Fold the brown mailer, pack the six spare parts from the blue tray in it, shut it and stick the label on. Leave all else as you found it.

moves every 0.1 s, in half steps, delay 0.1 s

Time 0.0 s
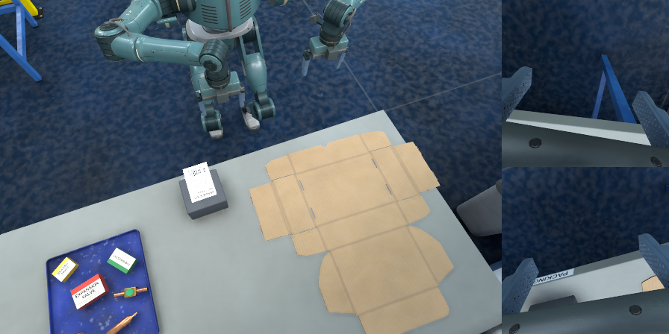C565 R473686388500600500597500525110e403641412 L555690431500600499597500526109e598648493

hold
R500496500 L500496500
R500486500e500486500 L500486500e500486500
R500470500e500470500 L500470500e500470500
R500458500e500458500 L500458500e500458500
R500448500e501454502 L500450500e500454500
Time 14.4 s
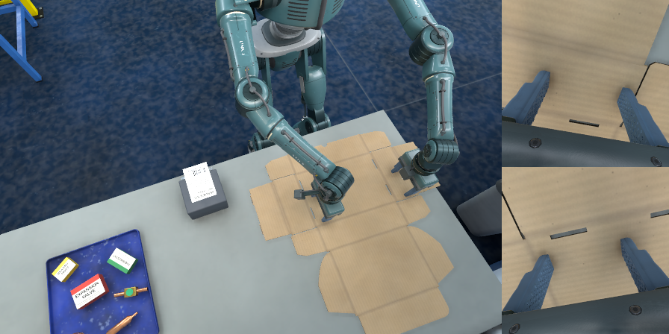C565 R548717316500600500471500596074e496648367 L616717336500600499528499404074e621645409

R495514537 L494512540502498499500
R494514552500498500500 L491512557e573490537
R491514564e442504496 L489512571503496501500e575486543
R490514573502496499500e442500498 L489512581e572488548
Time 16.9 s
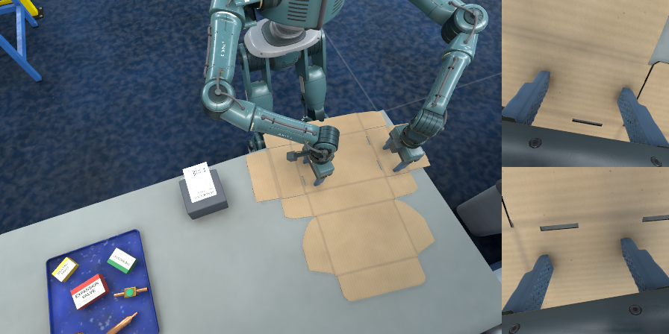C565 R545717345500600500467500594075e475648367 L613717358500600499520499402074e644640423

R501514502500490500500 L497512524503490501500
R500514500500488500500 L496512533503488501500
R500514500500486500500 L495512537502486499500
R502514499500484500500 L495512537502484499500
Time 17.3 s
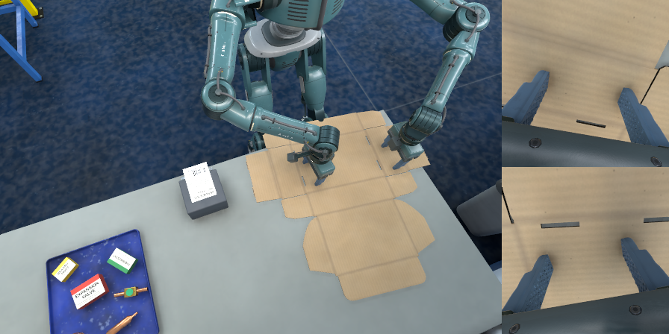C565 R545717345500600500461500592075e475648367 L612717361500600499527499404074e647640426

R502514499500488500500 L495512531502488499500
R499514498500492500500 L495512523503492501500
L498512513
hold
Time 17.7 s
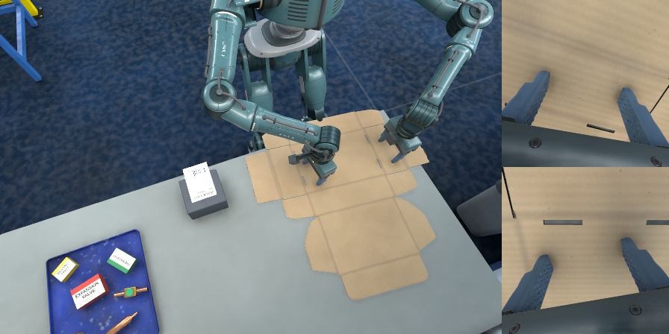C565 R546717345500600500454500589075e476648366 L612717366500600499534499406075e649640428

R498514501500498500500
L500512506
L500508506
L500486500502502499500
L501464491502504499500
L505472471500512500500
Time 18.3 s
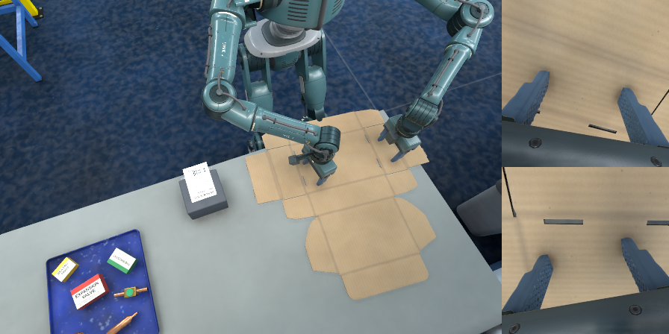C565 R546717345500600500454500589075e475648366 L612717367500600500533500406074e649639428

L506504460500520500500
L505532471
L502538487500506500500e485510486
L501528497e494506496
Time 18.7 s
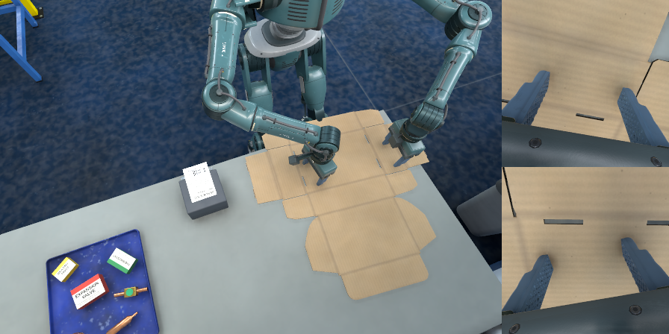C565 R546717345500600500454500589075e475648366 L612715360500600500524500403074e646640425

hold
hold
hold
R499512498500496500500 L500512506503496501500
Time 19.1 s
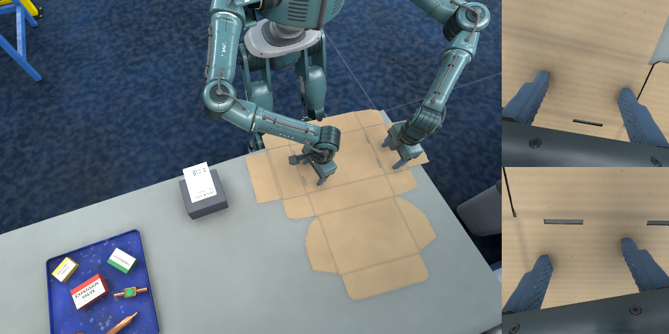C565 R546717345500600500454500589075e476648366 L613717360500600499523499403074e645640424

R499512498500492500500 L499512515503492501500
R501512497500488500500 L496512527502488499500
R501512497500486500500 L496512533502486499500
R501512497500486500500 L497512528502488499500
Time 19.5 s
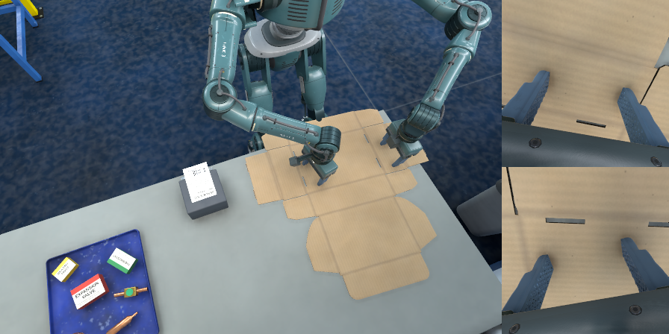C565 R546717345500600500449500586075e476648366 L612717363500600499530499405073e648640426

R501512497500488500500 L497512524503492501500
L497512518
R500512500 L499512511502498499500
L500512506502498499500
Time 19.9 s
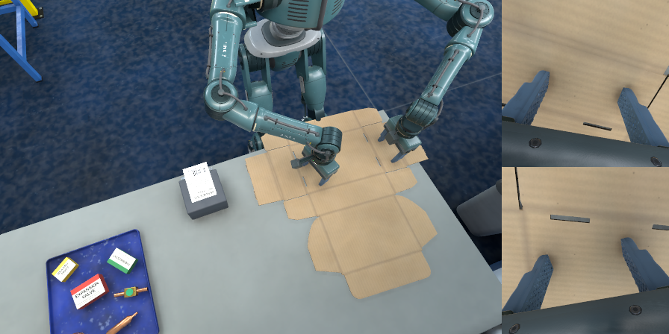C565 R546717344500600500444500583075e477648366 L612717366500600499533499406074e649640428

hold
L496508506503498501460
R498516501 L473492502502498499460
R498520501 L444472501502500499460
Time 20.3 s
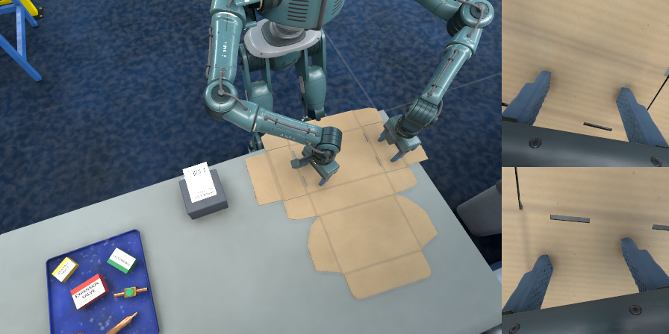C565 R546717344500600500444500583075e476648366 L610717367500600500534500406062e648640427

L420448501501498502460
L412442507502492506460e479472475
R498522501 L431460520504474518460
L460484532505454530465
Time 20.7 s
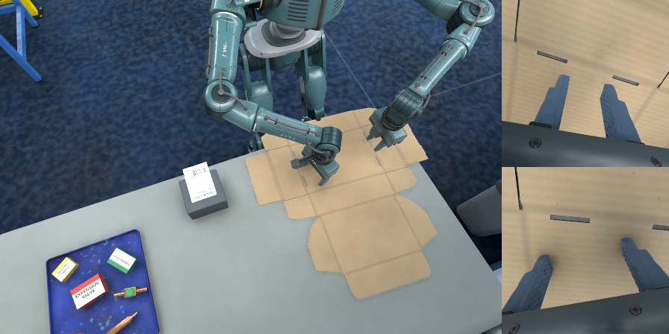C565 R546717344500600500444500583075e477648366 L593706369495600500541502409026e645635423

L479500540508442537500
L485504545509440539500
L484506547507440540500
L484506549507440540500
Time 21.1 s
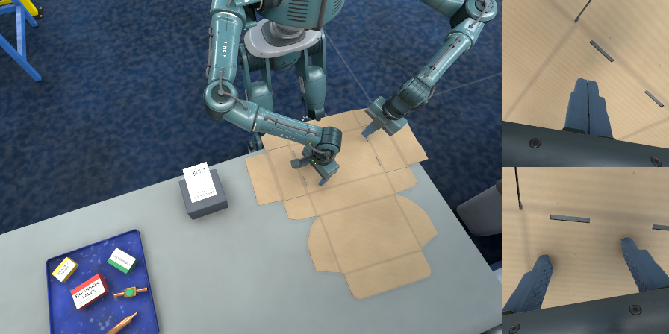C565 R546717344500600500444500583075e477648366 L589706379468595497572522434000e655641436

L484506549507440540500e544518585
L484506549507440540500
L484508549509440539500
L484506549509440539500
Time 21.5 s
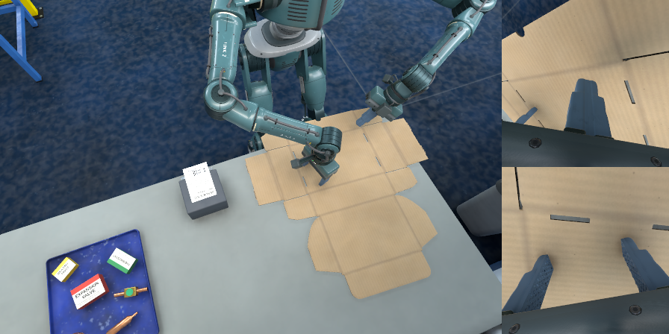C565 R546717344500600500444500583075e477648366 L586707389446583482583548471000e663645454

L484506549507440540500
L484508549507440540500
L486508547506442538500
L485506545507446535500
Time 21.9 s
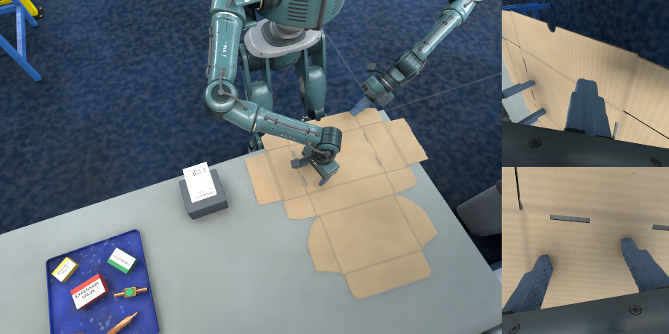C565 R546717344500600500444500583075e477648366 L583709400437567460571570507000e667648473

L487504538506452532500
L489506531505458528500
L490508526504462526500
L487520525505466522500e480540555
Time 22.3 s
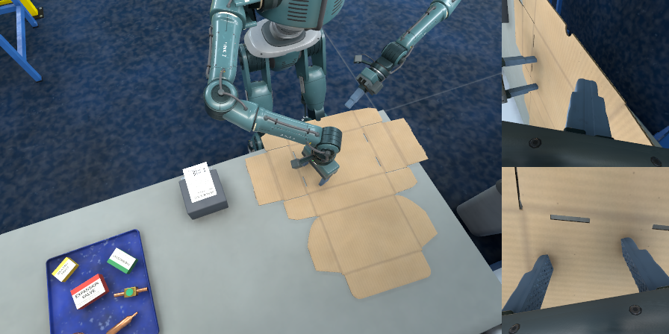C565 R546717344500600500444500583075e477648366 L580709408439555443548583529000e665653487

L483540526504470520500e472550551
L476554518503476516500e462566544
L465564484501484510500e458582505
L456562449e459586463
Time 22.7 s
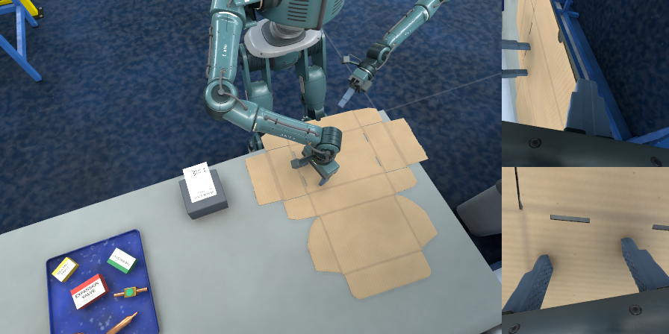C565 R546717344500600500444500583075e477648366 L575719410444550433532587538000e658666494

L458538434e468566441
L470510445
L484480471
L493462490
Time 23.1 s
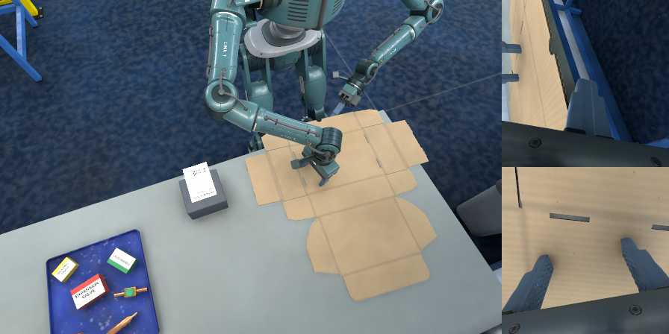C565 R546717344500600499445500583075e477648366 L568722400445549433532587538000e653675485

L497454497
L498454494
L503454489
L505456482504500499500
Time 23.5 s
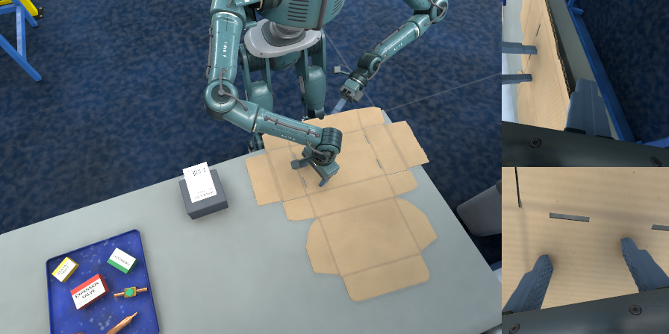C565 R546717344500600499444501583075e477648366 L568713399445550433532587538000e656672483

L507458475515500489500
L507462468527500479500
L507466464531502473500
L508472460531502473500e495472392
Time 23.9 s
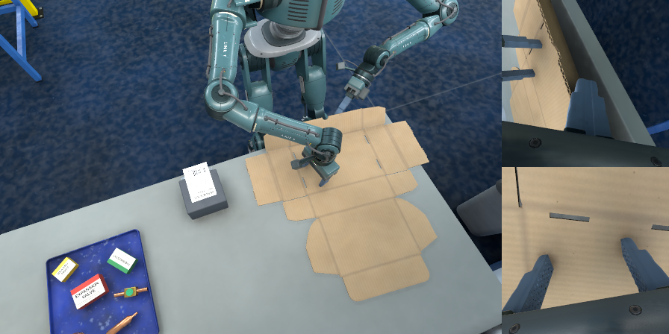C565 R546717344500600499444501583075e477648366 L569706394451564441540577550000e658668473

L511478455531502473500
L512484452531502473500
L512492448531508473500
L512500448528518476500
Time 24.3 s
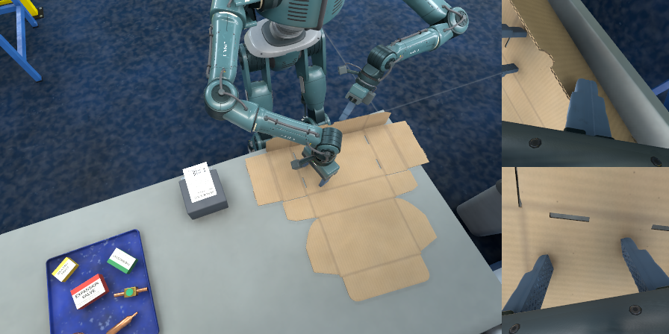C565 R546717344500600499444501583075e477648366 L572702385467586461557551565000e654661446

L514508447517526486500
L512518448505532496500
L514526451498534501500
L510528461498530501500
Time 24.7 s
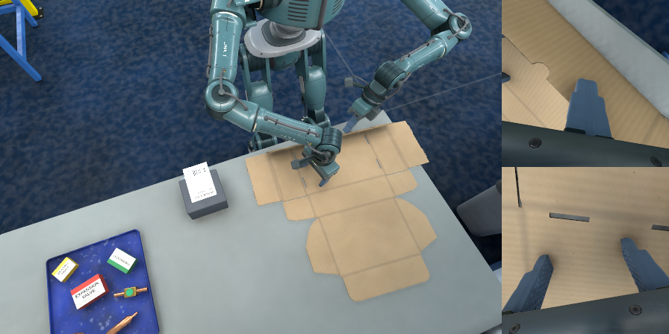C565 R546717344500600499444501583075e477648366 L574705375466590475573543553000e650658438

L509522476500518500500
hold
hold
hold
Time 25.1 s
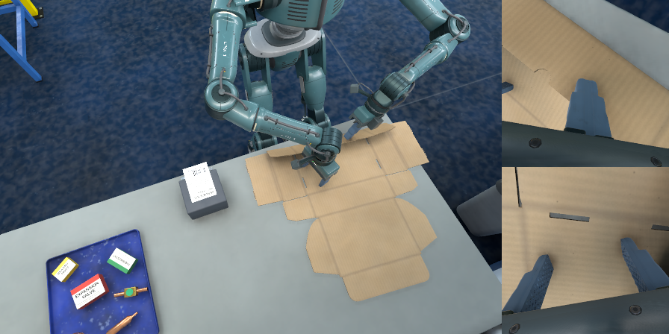C565 R546717344500600499444501583075e477648366 L575707373463591478577542547000e649659437

hold
hold
L496490514499480498500
L491476537498462501500
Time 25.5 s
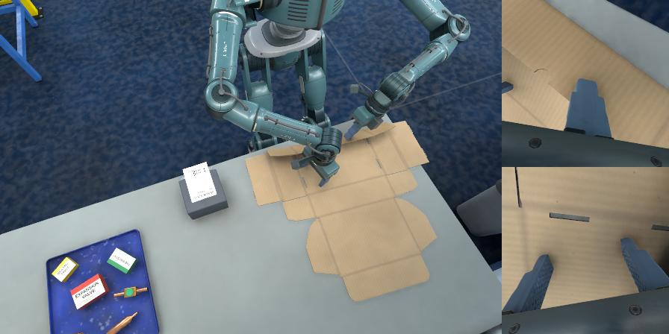C565 R546717344500600499444500583075e477648366 L574706374465591477575542551000e650659437

L486478555492454507500
R500516506 L486490561486458515500e524518555
R500488506 L486508566489474512500e519520553
R498454507 L488522567495492504540e514518544
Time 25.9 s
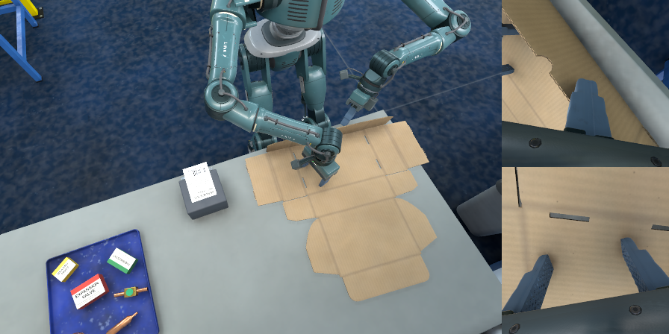C565 R546717344500600500444500583075e477648366 L571703386467586461556551565000e654661447

R498408507 L498524558498518494540e514500529
R498388520500502500500 L510516545497540484540
R496408558495514497500e472452497 L521510531497556478535
R491442595490528495500 L523506524496562476500
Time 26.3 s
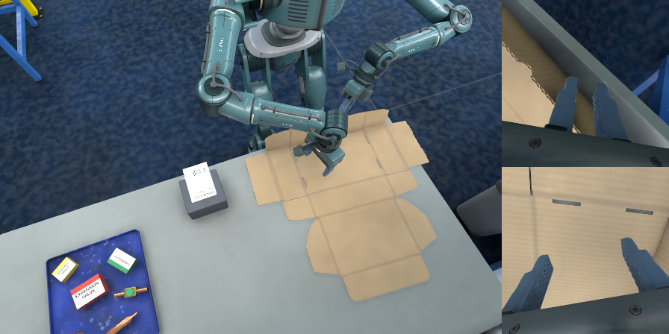C565 R546697350501600498447502585075e472638365 L573706396466588467574546548027e657659451

R487470622488534495500 L525506519496564476500
R488490626488534495500 L527504519496566476500
R491524610490530495500 L531504517496566476500
R495554583492522496500 L531504517494566475500
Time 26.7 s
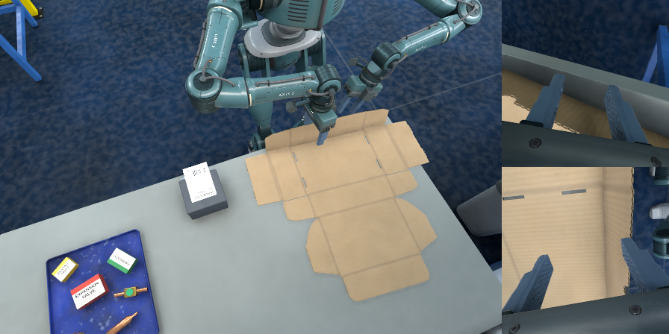C565 R544695374503599488469512594075e469639366 L579707400470593479595532506044e660653451

R498568545497512499500 L529504518494566475500
R501562510500504500460 L528504516494566475500e505472490
R502538493502502499460 L530504515496564474500
R501514491500500500460 L529504518496564474500
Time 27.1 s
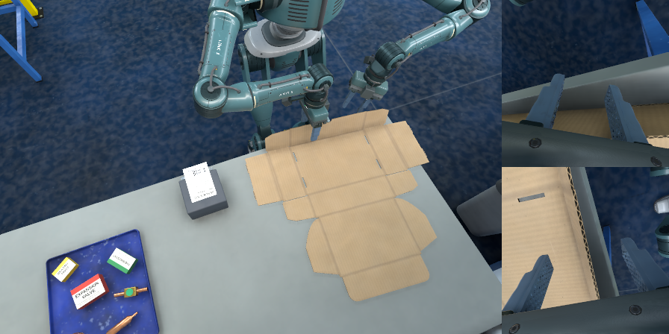C565 R544707379503599487474514596066e470646367 L585708404480597486591513460044e661647449

R503500491500500500460 L529504518496564476500
R503498491500500500460 L529504518496566476500
R503498491500500500460 L531502517494566475500
R501500491500500500461 L531502517494566475500
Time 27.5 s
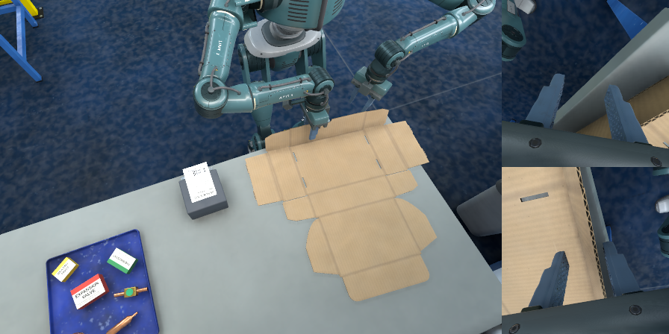C565 R544707377503599487474514596030e470645367 L591709408492599489563497422044e661644449

R503500495 L529504518494564475500e504480499
R501500497 L526504517496560476500
L518502509497538484500
hold
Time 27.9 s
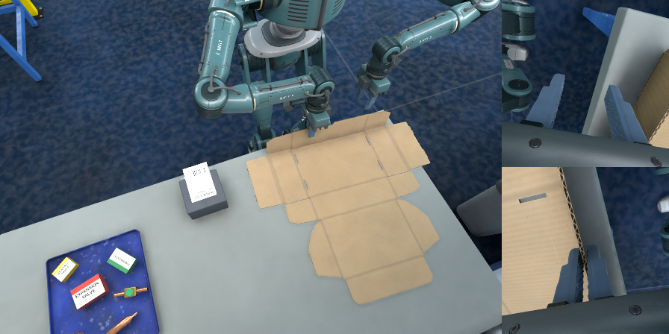C565 R545706376504599486475515596004e470645367 L596709410503599487528487405044e662641449

hold
hold
L530496469500500500503
L559492441500502500515
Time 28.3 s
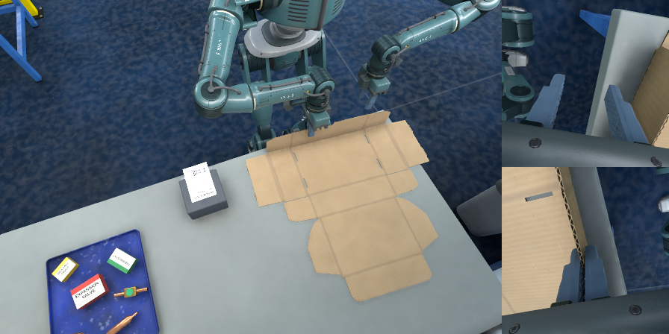C565 R545706376504599486475515596003e470645366 L598709409504599486526486404047e662640449

L553490437
L526492450500500500514
L504494454500500500500
L491494452
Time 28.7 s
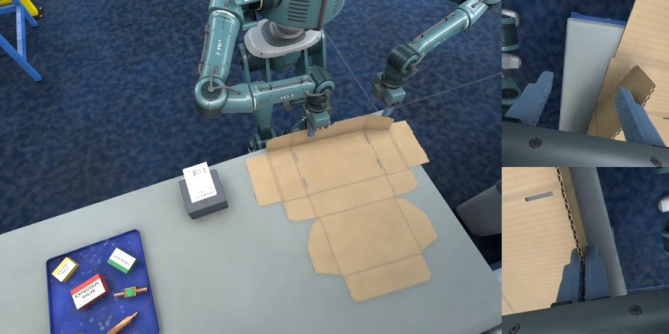C565 R545706376503599486475515596003e470645366 L605707397504599487525486404070e662638449

L477494449
L464494448
L453496458
L446498469e466500446
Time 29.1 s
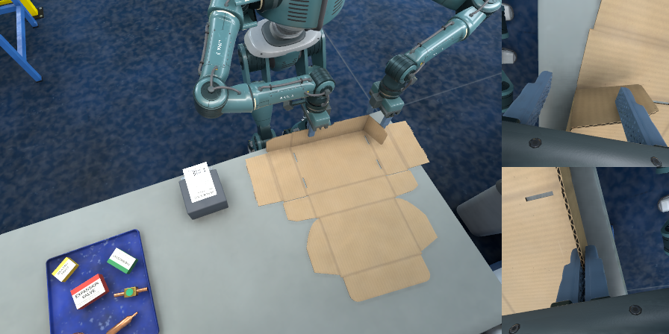C565 R545706376503599486475515596003e471645366 L600706388504599487525486404070e659639441

L438500484
L437502495500500500460
L454502502500500500460
L477502501500500500460
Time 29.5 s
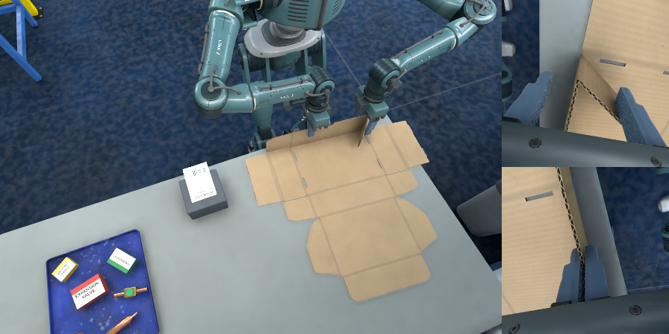C565 R545706376503599486475515596003e470645366 L587706385504599487525486404060e650640429

L490500501501500502460
L492500501501500502460
L491500499500500500465
L491502499
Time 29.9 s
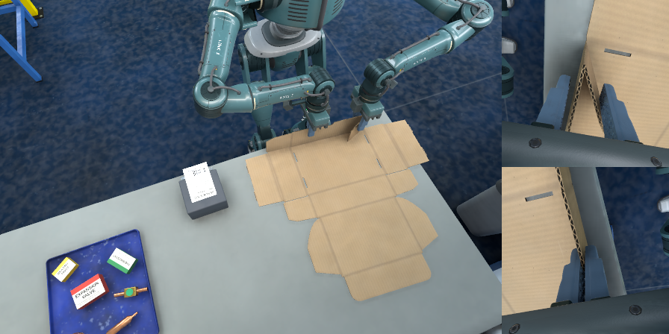C565 R545706376504599486474515596003e470645367 L585706385504599487525486404024e649640428

L494502500
hold
hold
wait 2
L498498492500500500540
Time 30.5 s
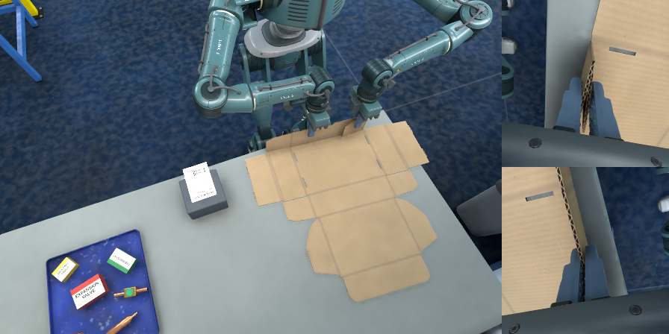C565 R545706376503599486475514596003e470645367 L584707386504599487525486404009e648640427

L496498487500500500540
L489498478498500501540
L484498478501500502540
L477496476501500502536
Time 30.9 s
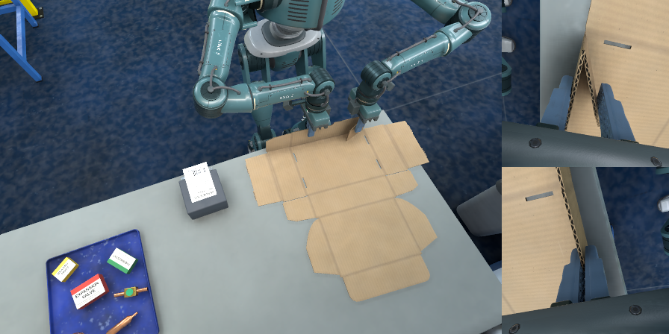C565 R545706376503599486475515596003e470645367 L582706382504599487525486404037e646641425

L473498475500500500500
L470498478
R499504503502498499517 L474498483500500500460
L484500495500500500460
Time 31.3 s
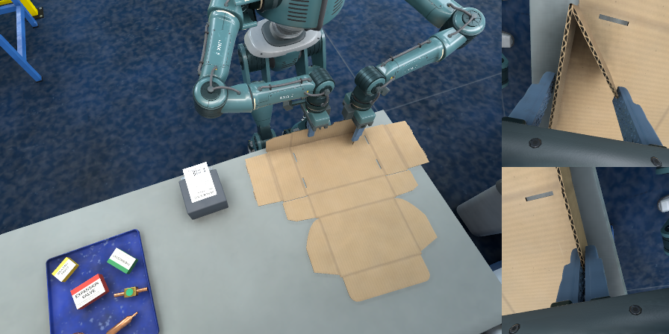C565 R545706376504599486475514596005e470645367 L576706378504599487525487404059e641641420

R498500501500498500540 L492502507500500500460
R496472499 L494502514500500500460
R485444501500500500500 L497502518500500500460
R456436506 L497502518
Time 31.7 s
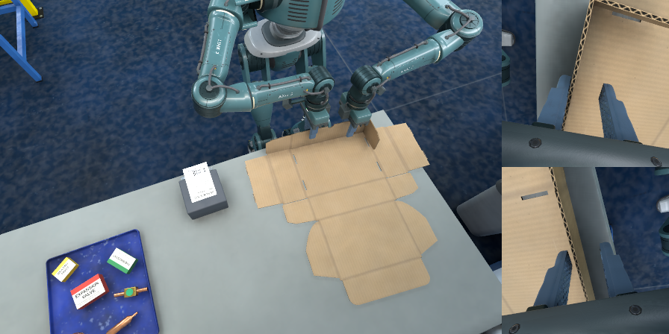C565 R544703376504599486474514595037e470644366 L575706380504599487525487404027e640641420

R423448514e423462514 L495504518
R398474522 L495504516e503498501
R389500527 L496502514e500498500
R404534521 L497504511e500498500
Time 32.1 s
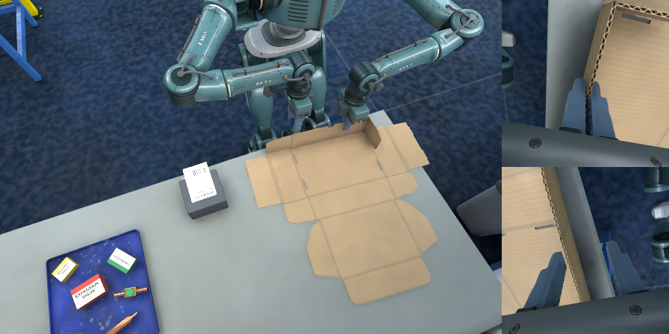C565 R524695381504599486474515596045e449637372 L574706383504599486525486404002e641641420

R428560513
R463568502
R488560495
R501536496
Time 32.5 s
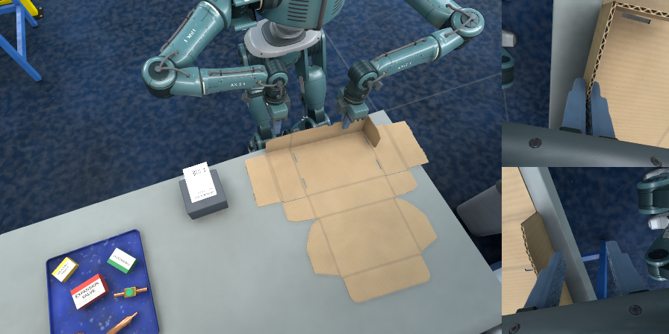C565 R514707382504599486474514596045e439642379 L574706384504599486525486404002e641641420

R502514499
R500502500500502500500
hold
hold
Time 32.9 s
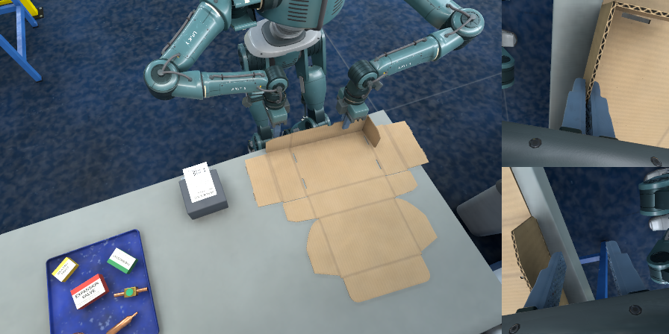C565 R514709381504599486475514596045e439642379 L574706384504599486525486404002e641641420

R494496483500500500503
R491494465500500500515
R495494458
R505496458500500500516
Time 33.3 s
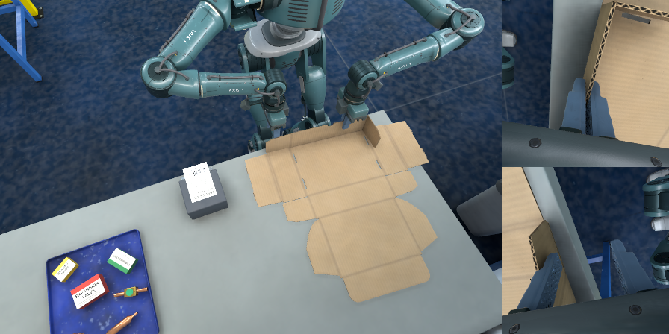C565 R513708376504599487475514596060e438641380 L574706384504599486525486404002e641641420

R519494460
R532494462
R545494469
R555494474
